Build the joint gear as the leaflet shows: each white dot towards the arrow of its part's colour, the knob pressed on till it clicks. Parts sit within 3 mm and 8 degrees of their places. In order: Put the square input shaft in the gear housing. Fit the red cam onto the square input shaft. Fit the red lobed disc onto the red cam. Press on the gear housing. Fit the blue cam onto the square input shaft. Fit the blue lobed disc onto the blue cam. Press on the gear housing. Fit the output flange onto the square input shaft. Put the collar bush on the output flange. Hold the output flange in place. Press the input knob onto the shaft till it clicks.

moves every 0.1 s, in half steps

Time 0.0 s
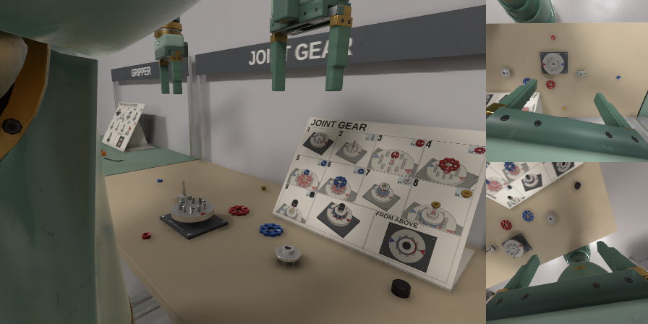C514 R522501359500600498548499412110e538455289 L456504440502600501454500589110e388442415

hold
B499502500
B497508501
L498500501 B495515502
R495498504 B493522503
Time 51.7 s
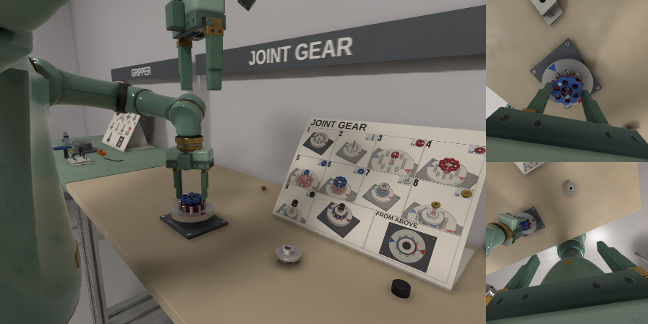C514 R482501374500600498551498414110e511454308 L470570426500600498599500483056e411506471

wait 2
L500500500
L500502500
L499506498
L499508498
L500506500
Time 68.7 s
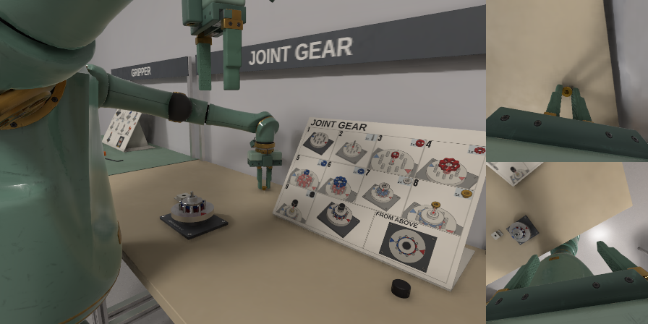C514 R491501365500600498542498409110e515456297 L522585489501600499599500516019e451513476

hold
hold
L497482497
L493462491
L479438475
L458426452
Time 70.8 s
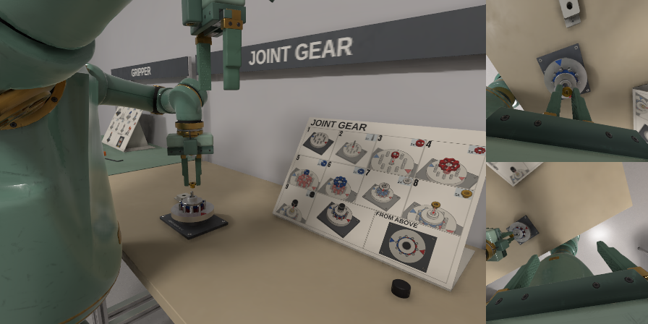C514 R490501365500600498542498409110e515456297 L470562427501600499599500516019e433508490

L497504497498500501500
hold
hold
hold
L499500498
L499502498
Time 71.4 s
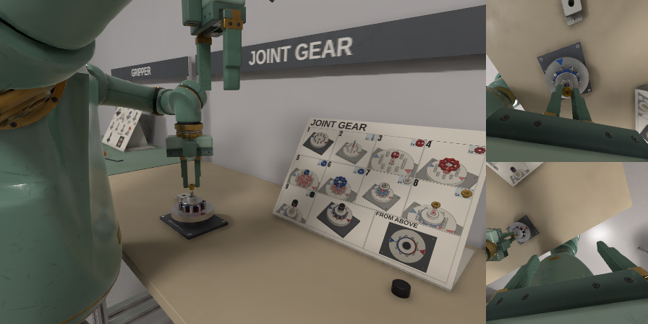C514 R491501365500600498542498409110e515456297 L470562427500600498599500516019e432509490

L499506498
L500510500
L500510500
L500510500
L498510499
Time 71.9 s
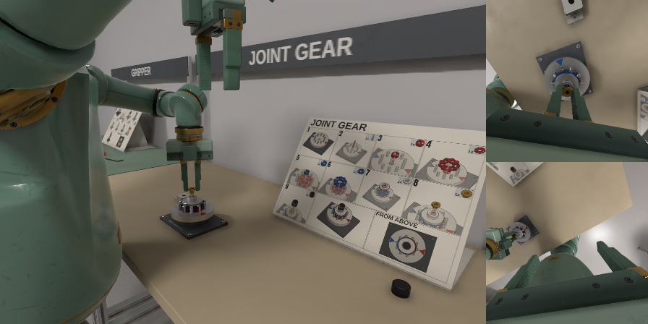C514 R491501365500600498542498409110e515456297 L470565427500600498599500516019e432511489

L498510499
L498510501
L500510500
L500510500
L500510500e502498499
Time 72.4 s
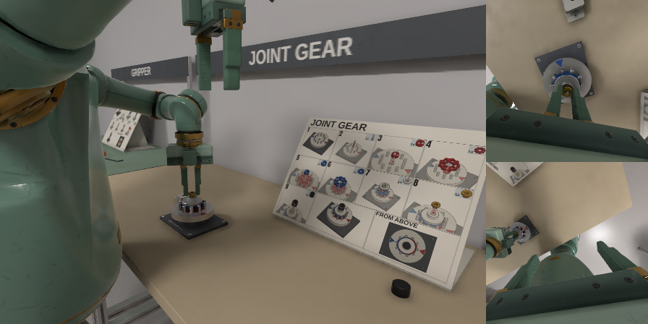C514 R491501365500600498542498409110e515456297 L470568426500600498599500516019e432512489

L500508500
hold
hold
R510512499500500500460 L498500501500500500515
R524526497500500500460 L498498501500500500506
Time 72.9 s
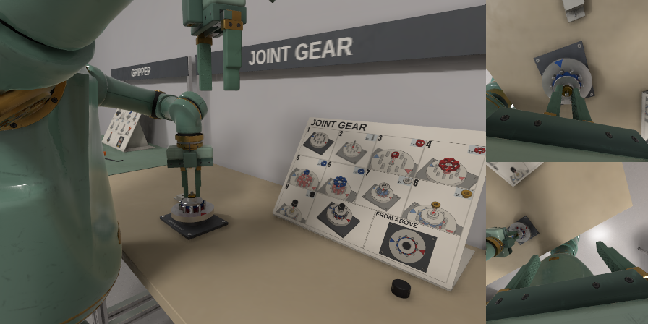C514 R491502365500600498542498409092e515457297 L470569427500600498599500516024e432512489

R553540496500502500460 L498482501
R577550493500506500476 L497462505
R593556491500510500500 L488440524
R597558492500512500500 L475426546
R598558494501512498500 L458438572
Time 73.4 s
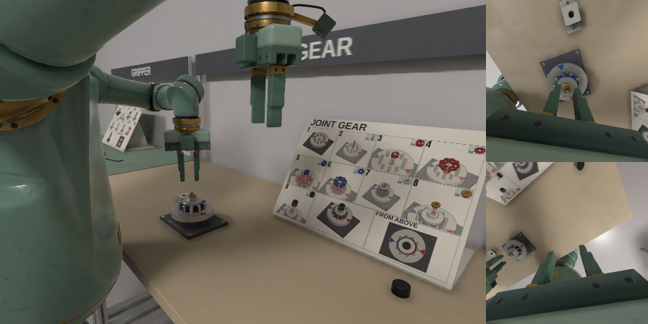C514 R512515364499600498536499407046e518466291 L467557432501600498599500516025e426505493

R600558493501514498500 L447458593
R599560491499516498500 L443478603
R599564491499516498500 L442492605
R597568492499516498500 L440504606
R597570492501516498500 L441512601
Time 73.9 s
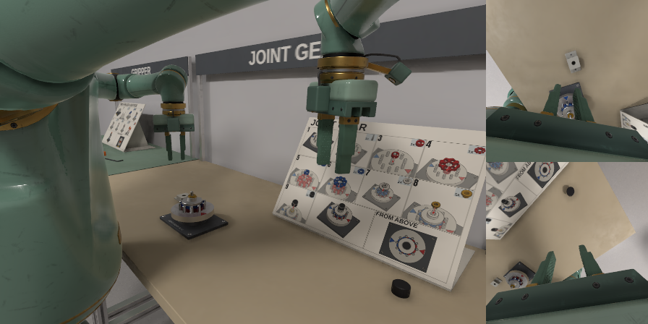C514 R538533361498600498523499403046e522476291 L453551459501600497599499516025e390497498

R593576493501516498500 L449514587
R587580493499516498500 L462512566
R583586494499516498500 L473508547
R575590494501516496500 L483504530
R563596495501512496500 L491502513
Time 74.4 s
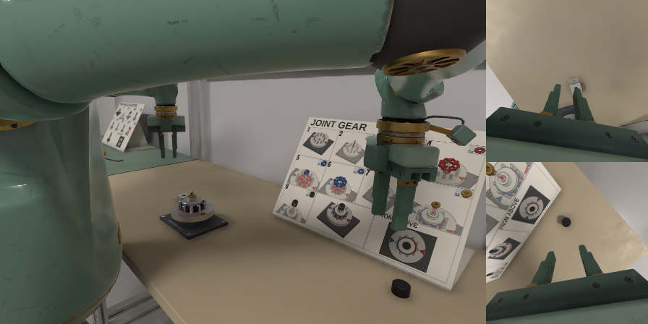C514 R561555360499600498508498400046e525488298 L444554475501600497599500516025e372495494

R551598496501510498500 L497500503
R533586499501508498500
R516568500501506498500
R504544501
R501528502499502498500
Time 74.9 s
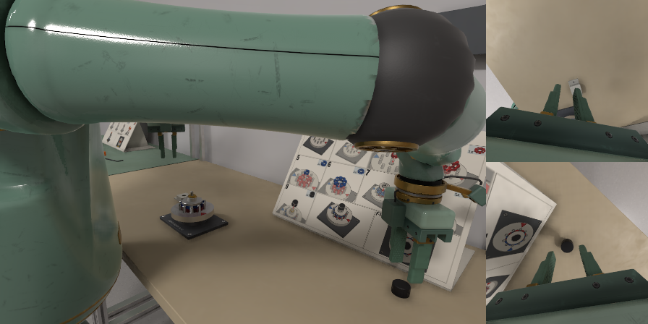C514 R569576359499600499502499400046e526500304 L443554475500600498599500516025e372495494

R500514500
R500504500
hold
hold
hold
R498510499
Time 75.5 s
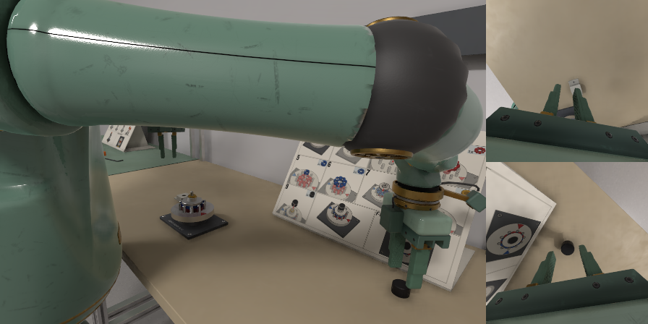C514 R569578359500600498501498400046e526501305 L443554475500600498599500516025e372495494

R496522499
R498528499
R500526500
R498520501
R498512501
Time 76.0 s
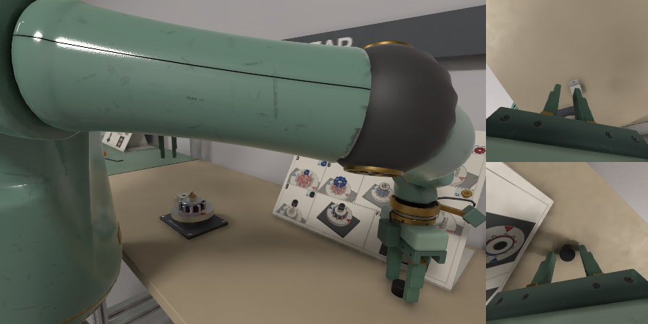C514 R569584359499600498501498400046e526505306 L443554475500600498599500516025e372495494

hold
hold
R500500500500500500460
R500500500500500500460
R499498498500500500469
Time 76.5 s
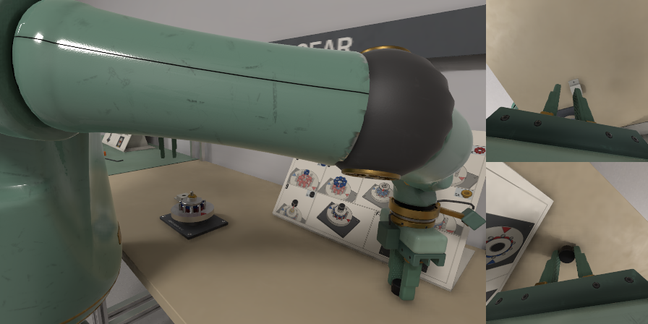C514 R569585359499600498501498400027e526505306 L443554475500600498599500516025e372495494

R499498498
hold
hold
R497482503
R489462507
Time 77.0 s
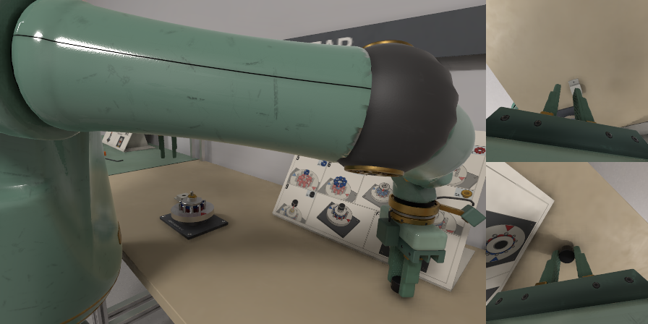C514 R568582359500600498501498400027e526505306 L443554475500600498599500516025e372495494

R468440519
R444430536
R423432550
R411444560501500502500
R405456563
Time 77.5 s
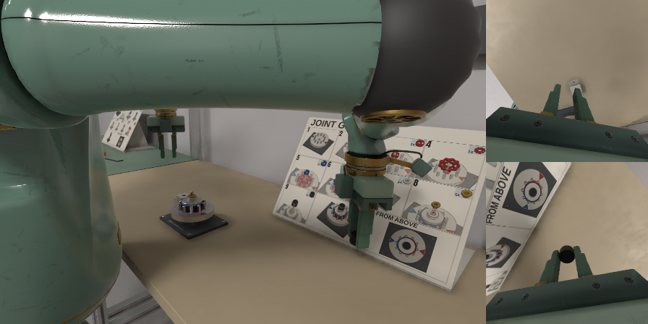C514 R551566372500600498501498400027e526495304 L443554475500600498599500516025e372495494

R404462564
R400468567
R398474568
R396480568
R398482568
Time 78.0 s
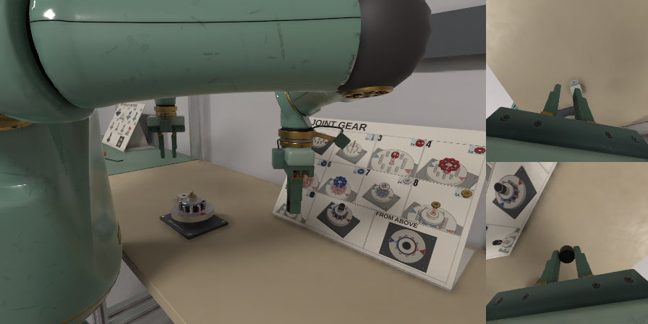C514 R524559390500600498501498400027e526491316 L443554475500600498599500516025e372495494

R401484569
R400486567e487506572
R398490568
R396494566
R396498566
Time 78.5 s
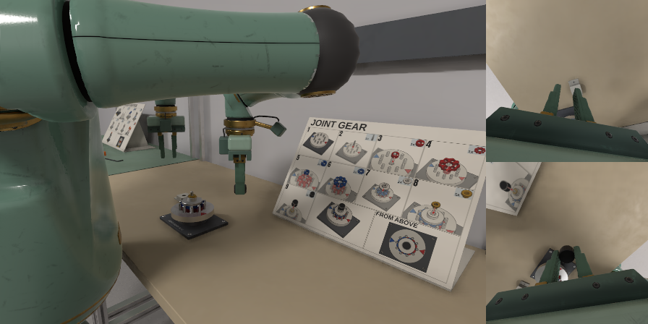C514 R496556408500600498501498400027e521491338 L443554475500600498599500516025e372495494

R398500566
R400504565
R404508564
R420514555
R439518542e459524549
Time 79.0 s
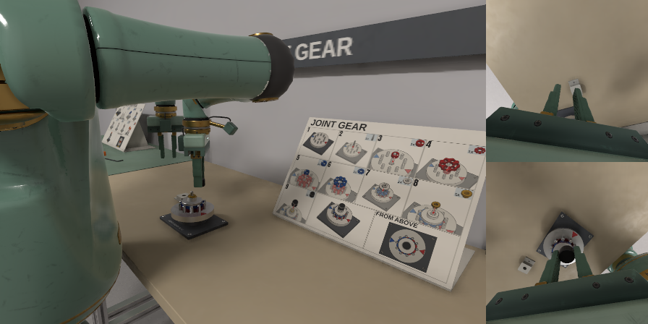C514 R472559425500600498501498400027e508493360 L443554476500600498599500516025e372495494

R461518525
R480516512
R493512504
hold
hold
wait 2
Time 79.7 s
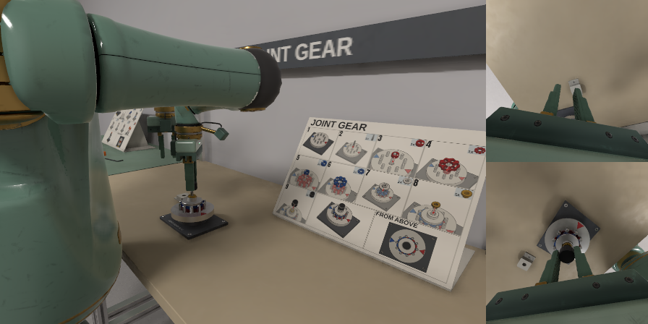C514 R468562427499600499501499400027e504497364 L443554475500600498599500516025e372495494

hold
hold
R502498499
hold
hold
R499500498
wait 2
R500502500
R498504501
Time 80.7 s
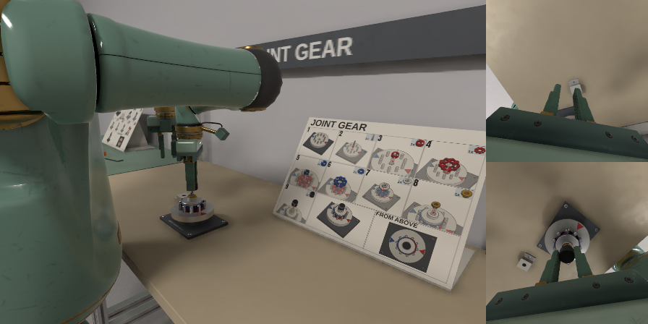C514 R468562427499600498501498400027e505497364 L443554475500600498599500516025e372495494

R498506499
R499508498
R500508500
R500508500
R500508500
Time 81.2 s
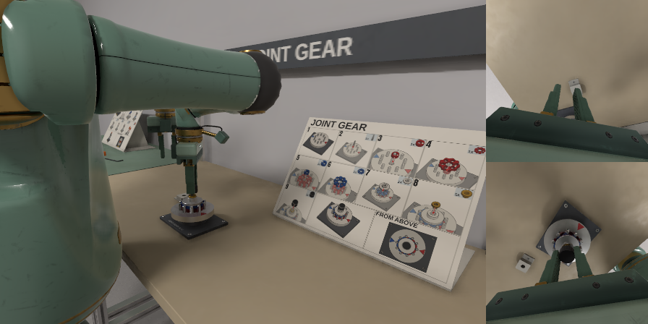C514 R468564427499600498501498400027e504498364 L443554475500600498599500516025e372495494

R500508500
R499508498
R499508498
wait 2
R500500500
hold
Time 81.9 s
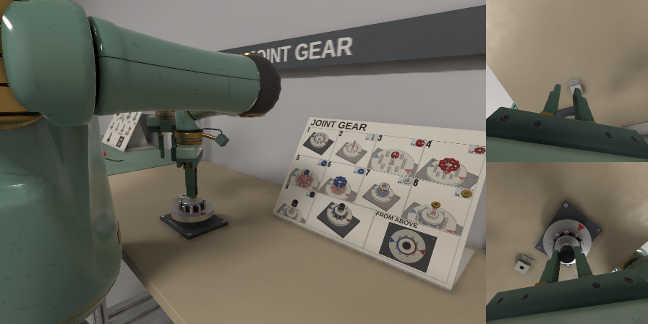C514 R468566427499600499501499400027e504499364 L443554475500600498599500516025e372495494

hold
hold
R500500500500500500514
R500500500500500500507
hold
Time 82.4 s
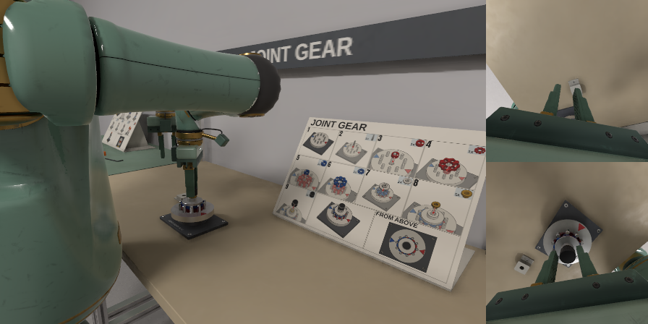C514 R468566427499600498501498400034e504499365 L443554475500600498599500516025e372495494

R499488498
R499474498
R499448498
R498424499
R500420500
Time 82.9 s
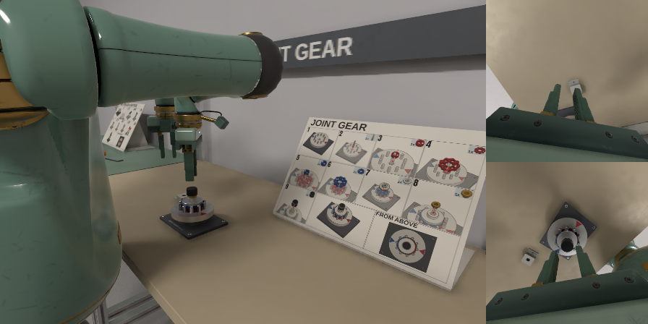C514 R468553427499600499501499400034e505492364 L443554475500600498599500516025e372495494

R500432500
R500450500
R499468498
R499482498
hold
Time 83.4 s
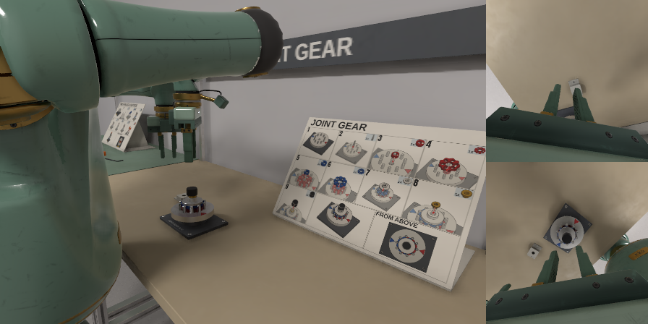C514 R468543427499600499501499400034e504484364 L443554475500600498599500516025e372495494

hold
hold
R500500500
hold
hold
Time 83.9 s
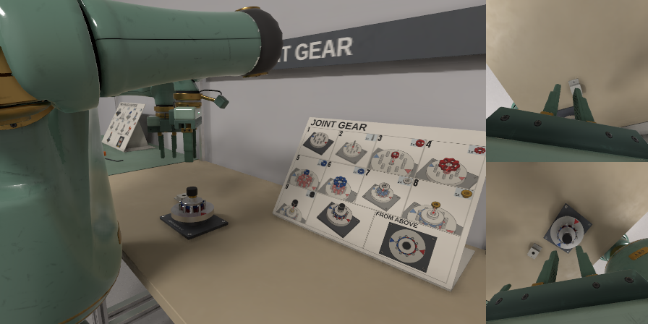C514 R468543427499600498501498400034e504484364 L443554475500600498599500516025e372495494

hold
hold
hold
hold
hold
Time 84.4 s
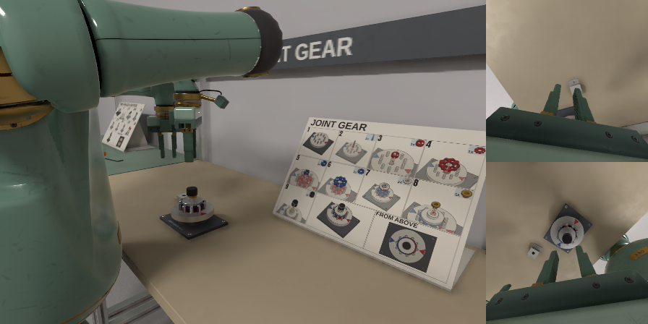C514 R468543427499600498501498400034e504484364 L443554475500600498599500516025e372495494

done
